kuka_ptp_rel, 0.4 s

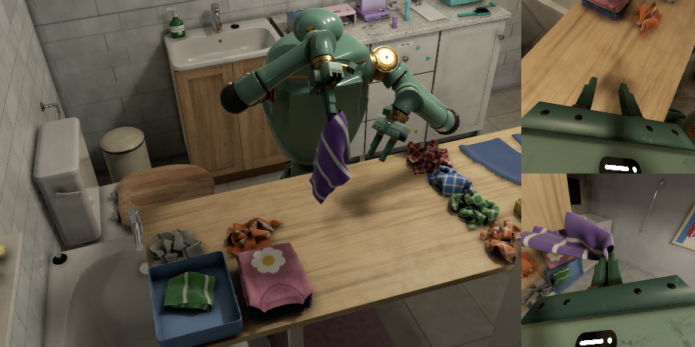R joints 126 26 -67 101 114 -141 11, 570 -136 471, 82 -15 -55, 57 33 76, 3. L joints 62 33 -35 131 102 -108 36, 463 65 198, 34 -61 -72, -92 -36 -13, 40. Torso joints 240. Base. Camera 1736 -584 1243, -77 16 -62, 26 96 -7

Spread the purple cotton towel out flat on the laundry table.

R: PTP_REL {A1 0.72, A2 -0.13, A3 -2.20, A4 1.62, A5 -3.27, A6 -0.26, A7 -14.13}
R: GRIP(3.3)
L: PTP_REL {A1 -3.30, A2 -3.64, A3 1.24, A4 1.38, A5 -6.00, A6 1.71, A7 2.77}
SET_torso({t1 -1.1})
